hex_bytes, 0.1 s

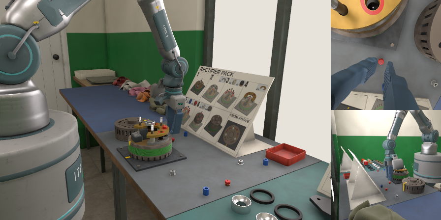R 25 351 962, -3 100 8, -41 -8 91, 20. Camera 399, 0 27 96, 100 0 0

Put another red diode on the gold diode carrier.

8057FF82B802808815C76
